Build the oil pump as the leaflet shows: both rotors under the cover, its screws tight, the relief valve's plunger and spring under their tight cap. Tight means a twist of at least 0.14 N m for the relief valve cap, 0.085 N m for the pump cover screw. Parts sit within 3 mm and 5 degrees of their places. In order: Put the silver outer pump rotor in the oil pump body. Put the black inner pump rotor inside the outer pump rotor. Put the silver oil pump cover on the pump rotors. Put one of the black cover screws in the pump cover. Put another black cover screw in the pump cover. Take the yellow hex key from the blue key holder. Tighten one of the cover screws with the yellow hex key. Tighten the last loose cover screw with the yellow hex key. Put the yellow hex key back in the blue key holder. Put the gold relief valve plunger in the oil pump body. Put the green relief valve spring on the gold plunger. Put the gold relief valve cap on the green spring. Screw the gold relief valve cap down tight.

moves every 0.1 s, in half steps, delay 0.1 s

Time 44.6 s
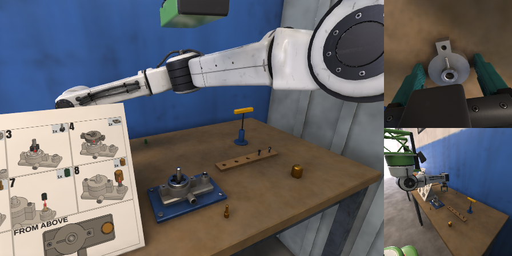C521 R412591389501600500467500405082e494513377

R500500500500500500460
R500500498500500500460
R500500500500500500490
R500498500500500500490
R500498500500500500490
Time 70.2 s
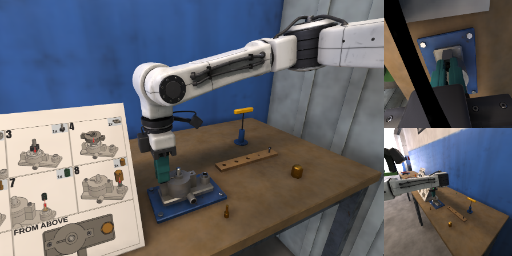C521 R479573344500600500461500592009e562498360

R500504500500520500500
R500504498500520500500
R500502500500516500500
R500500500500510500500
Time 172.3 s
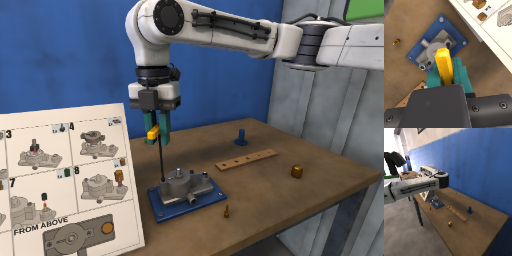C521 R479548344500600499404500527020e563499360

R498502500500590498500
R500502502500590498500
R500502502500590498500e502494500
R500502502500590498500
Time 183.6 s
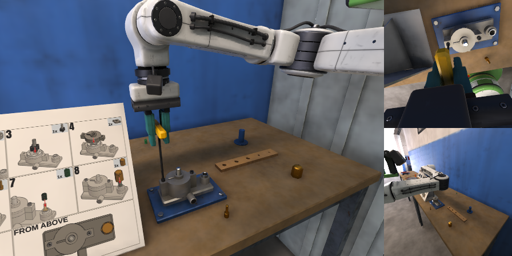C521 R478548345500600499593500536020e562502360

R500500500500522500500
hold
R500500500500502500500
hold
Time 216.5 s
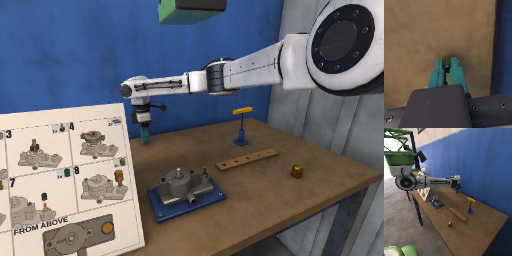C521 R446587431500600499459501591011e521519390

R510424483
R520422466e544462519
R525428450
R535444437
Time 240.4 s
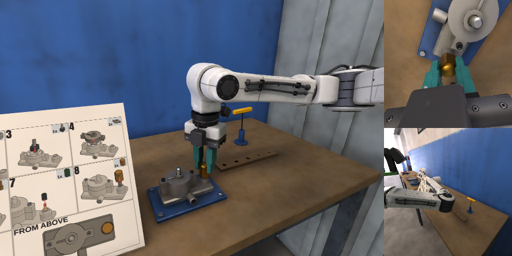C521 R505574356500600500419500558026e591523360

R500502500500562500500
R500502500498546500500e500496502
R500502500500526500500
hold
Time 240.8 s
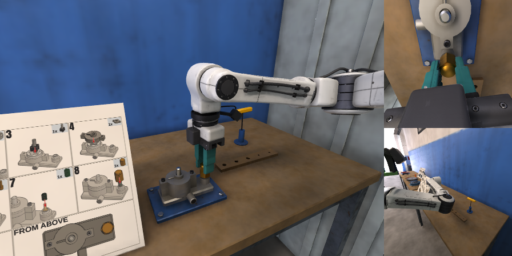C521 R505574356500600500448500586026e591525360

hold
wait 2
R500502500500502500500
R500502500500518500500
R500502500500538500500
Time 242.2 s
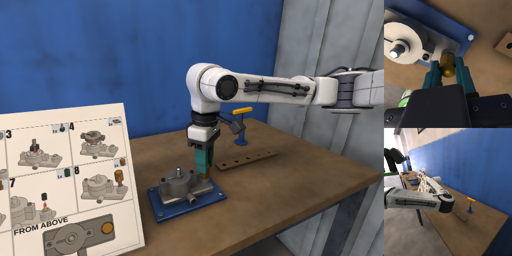C521 R505574356500600500554500584026e591524360

R500502500500590500500e500504498
R500502500500590500500e502486504
R500502500500590500500
R502502500500590500500e500512496
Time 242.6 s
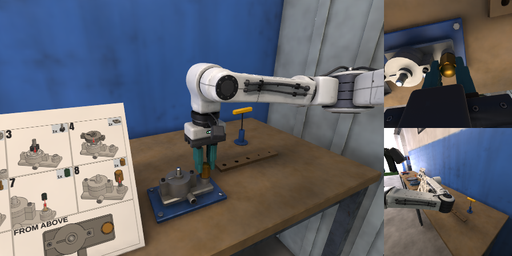C521 R505574356500600500594500533026e591524360

R502502500500590500500
R502502500500590500500e504492502
R500502500500590500500e504486504
R500502500500588500500
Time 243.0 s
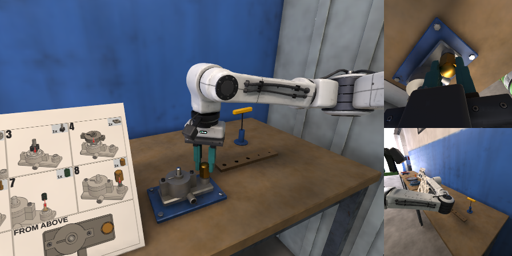C521 R506574356500600500595500468026e591525360

R500500500500572500500
R500500500500552500500e500512496
R500500500500528500500
R500500500500510500500
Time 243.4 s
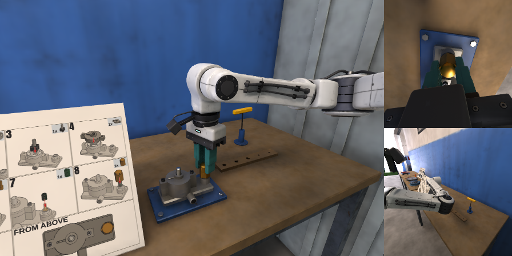C521 R506574356500600500565500424026e591526359

hold
hold
R500502500500500500515
R500502500500500500512
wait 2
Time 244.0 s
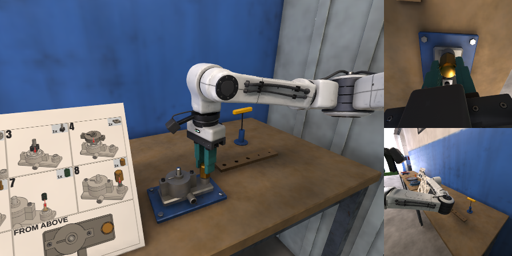C521 R506574356500600500562500421026e591527359

hold
hold
R500494500
R502488500
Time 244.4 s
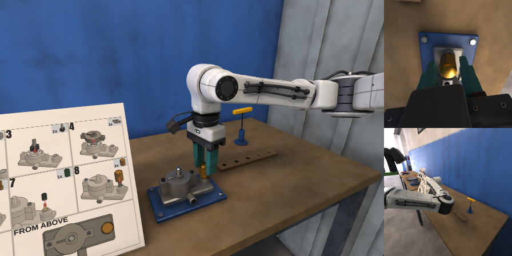C521 R506575356500600500562500421038e591527359

R502488500500488500500
R500494500500466500500
R498498500500440500500e501482506
R500500500500414500500
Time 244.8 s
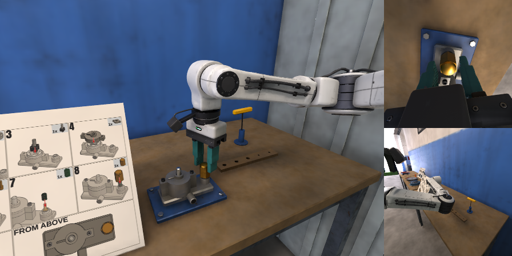C521 R506573356500600500574500433038e591525359

R500498500500396500500e503474508
R500498500500392500500
R498500500500392500500e501474506
R498500500500390500500
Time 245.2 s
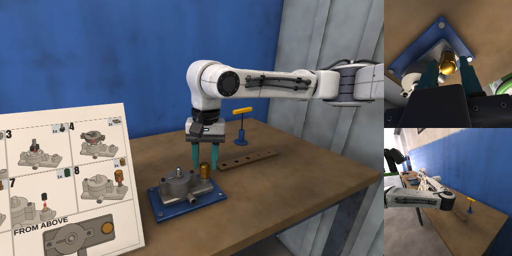C521 R506573356500600500600500501038e591521361

R498500500500390500500
R500500500500390500500e500478504
R500500500500392500500
R500500498500392500500
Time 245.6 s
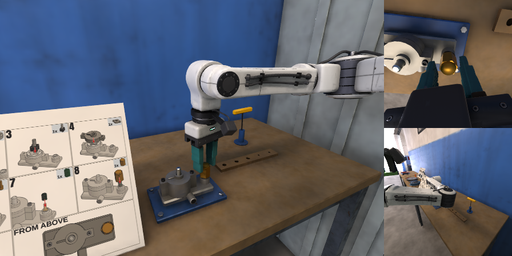C521 R505573356500600500568500573038e591516362

R500500498500390500500e500480504
R500498498500390500500
R500498500500392500500
R500500500500392500500e498480502
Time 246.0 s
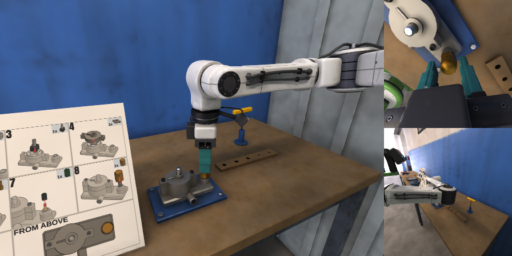C521 R505573356500600500494500600038e591512363

R500500498500390500500
R500500498500390500500
R500500500500392500500e500484502
R500498500500392500500
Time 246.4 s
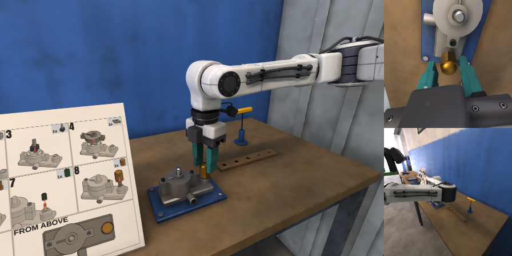C521 R505573356500600500424500565038e591508363

R502500500500390500500
R502500500500390500500e500484502
R502500500500392500500
R500498500500392500500e500486500
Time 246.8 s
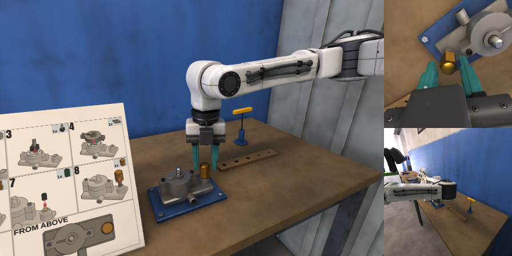C521 R505573356500600500400500490038e591505363

R500498500500390502500
R500500500500390502500
R502504500500404500500e500488502
R500498500500424500500
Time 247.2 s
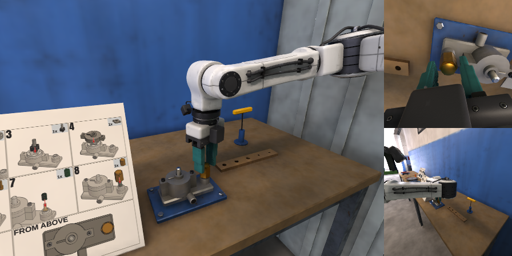C521 R506573356500600500437500422038e591503363

R500500500500452500500
R500502500500478500500
R500508500
R498506500
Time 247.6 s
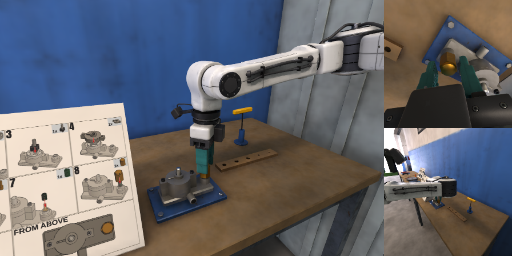C521 R506574356500600500463500407038e590501364

R500504500
hold
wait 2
R500500500500500500495
hold
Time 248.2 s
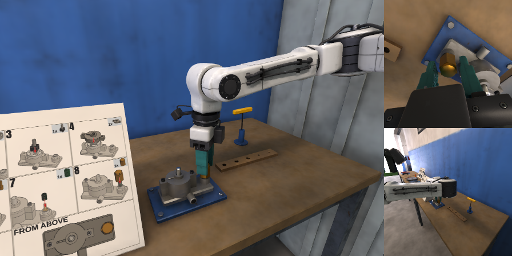C521 R506574356500600500463500407038e590502364

hold
R500500500500500500495
hold
R500500500500500500495
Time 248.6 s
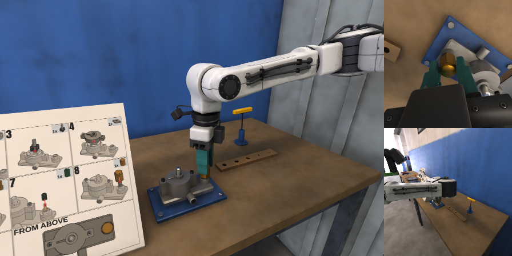C521 R506574356500600500463500407029e590502364

hold
R500498500500500500495
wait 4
R500498500500520500500
R500498500500542500500
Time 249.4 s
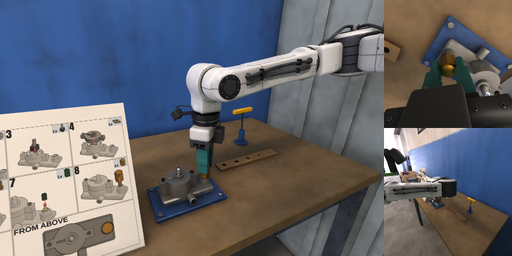C521 R506574356500600500462500408026e590502364

R500498500500566500500e498504500
R498498500500584500500
R498498500500592500500
R498498500500594500500e502512498
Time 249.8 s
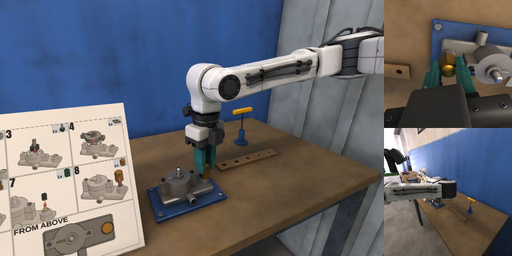C521 R505574356500600500421500439026e590504364

R500498500500596500500
R500498500500596500500e500506500
R500498500500594500500
R500498500500594500500
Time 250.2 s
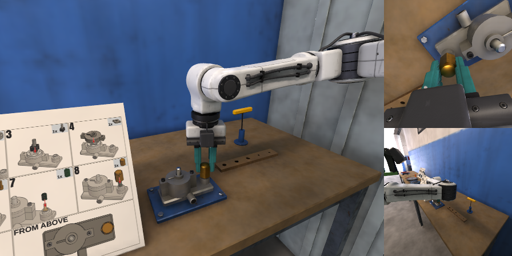C521 R505574356500600500400500505026e591506363

R500498500500594500500
R500498500500594500500e498510498
R500498500500594500500
R500498500500596500500
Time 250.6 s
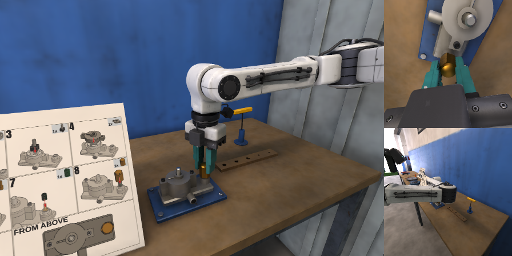C521 R505575356500600500426500567026e591509363

R500498500500596500500e498512498
R500498502500594500500
R500498502500594500500
R500498500500594500500e498514498
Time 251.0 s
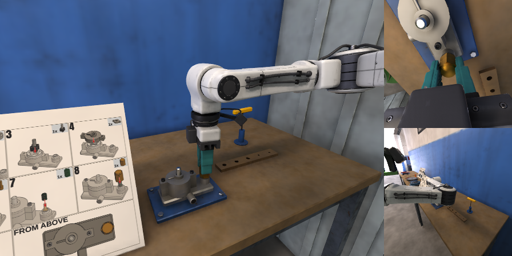C521 R505575356500600500487500599026e591512362

R500496500500594500500
R500496502498594500500
R500496502498596500500e500516498
R502496502500596500500
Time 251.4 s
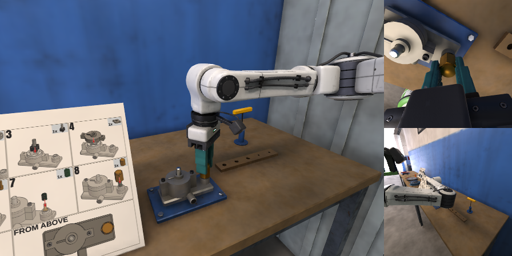C521 R505575356500600500554500584026e591516362

R502496500500594500500
R502498500500594500500e500516496
R500498500500594500500
R500496500500594500500
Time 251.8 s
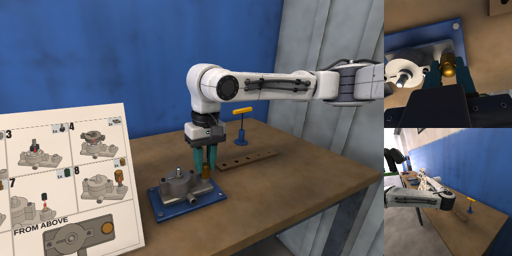C521 R505575356500600500595500530026e591520361

R500496500500594500500e499520494
R500496500500594500500
R500496500500596500500e499518494
R500496500500592500500
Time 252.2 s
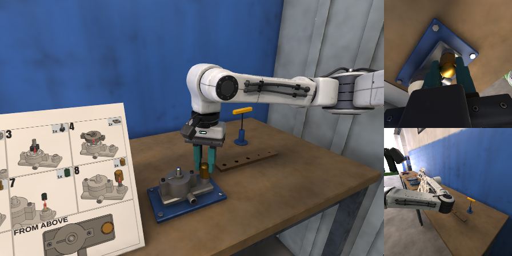C521 R506575356500600500592500462026e591525360

R500496500500576500500
R500496500500554500500
R500496500500530500500
hold
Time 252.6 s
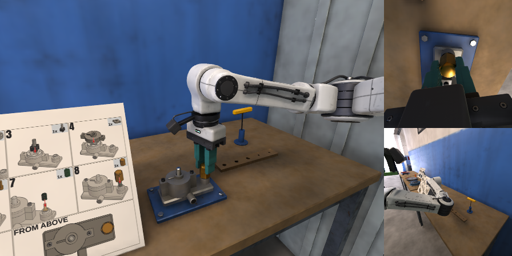C521 R506575356500600500563500422026e591529358

hold
hold
R500496500500500500515
R500496500500500500512
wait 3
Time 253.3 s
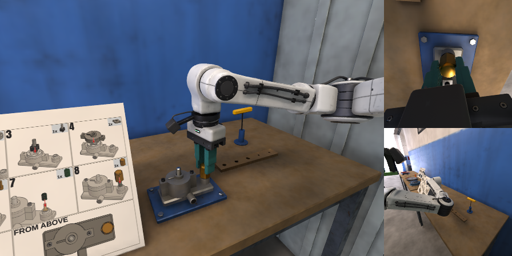C521 R506575356500600500561500421026e590530358

hold
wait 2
R500498500
R500492500
R500490500500488500500e501486506
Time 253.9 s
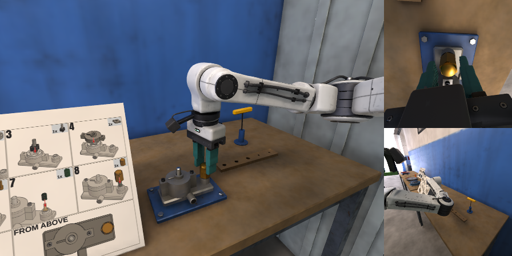C521 R506574356500600500561500421038e590530358

R500494498500466500500
R500498500500438500500
R500498500500412500500e503476506
R500500500500398500500
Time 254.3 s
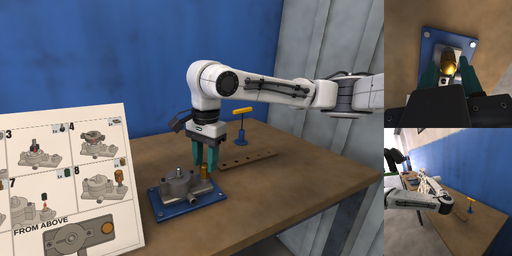C521 R506573356500600500579500439038e591527359

R500500500500392500500e503472508
R500500500500390500500
R500500500500390500500
R498500500500392500500e501476506
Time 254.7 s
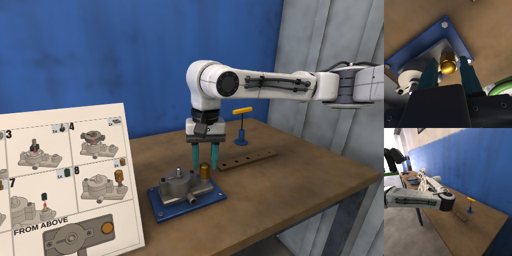C521 R506573356500600500599500512038e591521361

R498500500500392500500
R500498500500390500500
R500500500500390500500e502476504
R500500500500392500500
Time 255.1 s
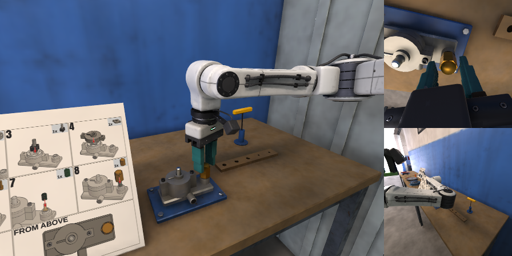C521 R505573356500600500560500580038e591517362

R500500498500392500500
R500500498500390500500e500480502
R500498498500390500500
R500498500500392500500
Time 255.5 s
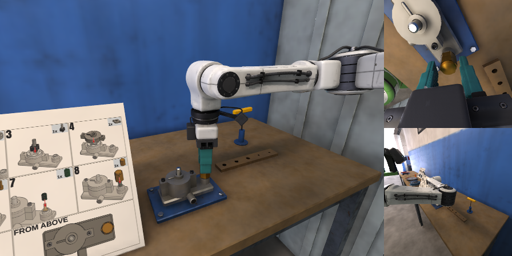C521 R505573356500600500484500599038e591512363

R500500500500392500500e500482504
R500500500500390500500
R500500498500390500500
R500498498500392500500e500480502
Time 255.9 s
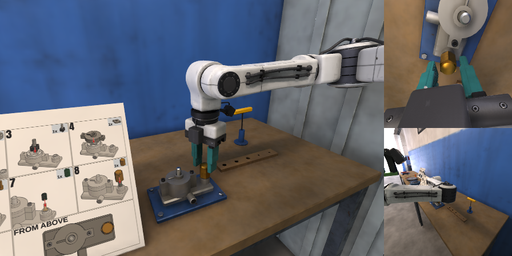C521 R505573356500600500418500557038e591509363

R502500498500392500500
R502498500500390500500
R502500500500390500500e502486500
R500500500500392500500
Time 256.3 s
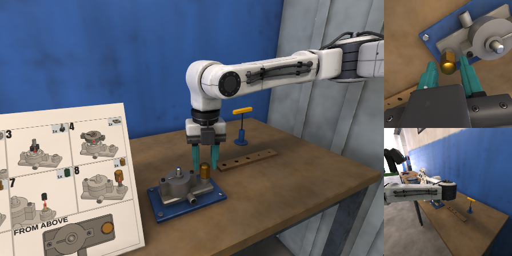C521 R505573356500600500402500480038e591506363

R500500500500392500500
R502500500500402500500e504488500
R502498500500424502500
R500502500500452500500
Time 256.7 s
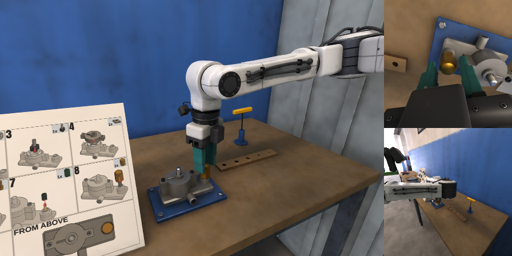C521 R506573356500600500444500417038e591503364

R500506500500478500500
R500504500
R500504500
hold
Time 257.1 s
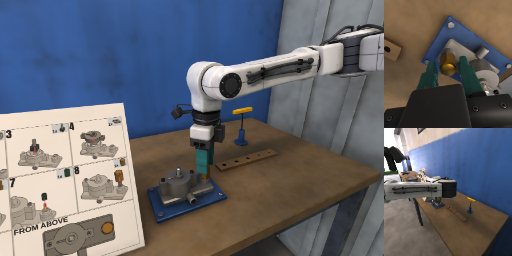C521 R506574356500600500463500407038e591503363

hold
R500500502
hold
hold
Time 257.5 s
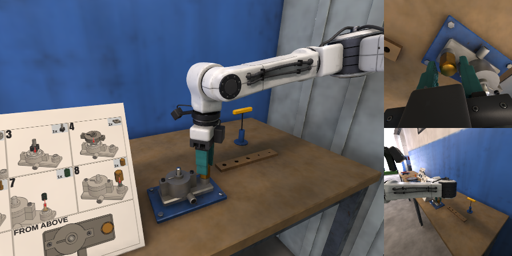C521 R506574356500600500463500407038e591503363

R500500500500500500495
hold
hold
R502500498500500500495
hold
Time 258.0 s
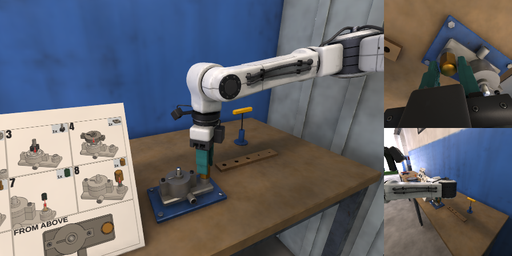C521 R506574356500600500463500407030e591503363

R500500500500500500495
hold
R500500500500500500495
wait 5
R498500500500504500500
R498500500500520500500
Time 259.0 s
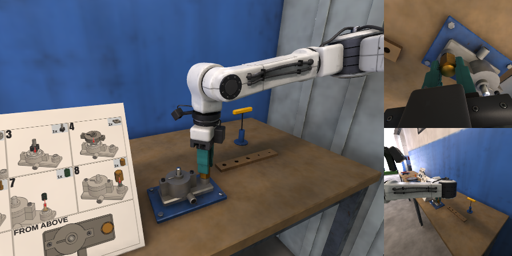C521 R506574356500600500463500407026e591503363

R498500500500540500500
R498500500500564500500
R498500500500584500500e500514498
R498500500500594500500
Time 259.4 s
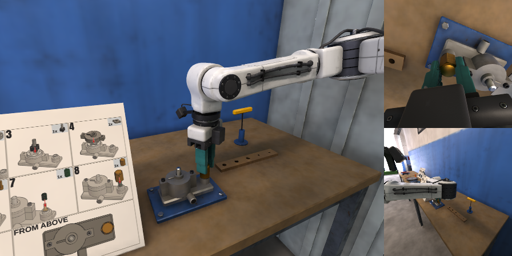C521 R506574356500600500439500421026e591505363

R498500500500596500500e502514498
R498500500500596500500
R498500502500594500500e502510500
R500500502500594500500
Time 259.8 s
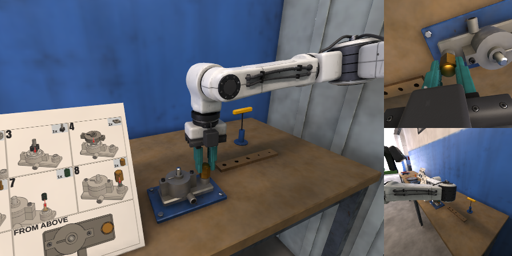C521 R505574355500600500402500479026e591508363

R500500502500594500500
R500500502500596500500
R500500502500596500500
R500500502500594500500e500512496
